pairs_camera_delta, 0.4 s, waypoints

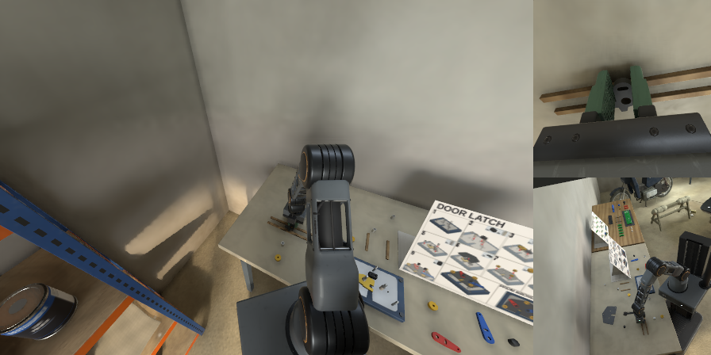R 127 210 849, 2 72 70, 88 32 -36, 22. Base. Camera 1615, 0 -73 -68

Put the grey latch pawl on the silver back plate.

position x=+31 y=-19 z=-53 rotation rx=-0.3 ry=+4.8 rz=+4.4 grip=-22 | base forward=+0 left=+0 turn_left=+0.0
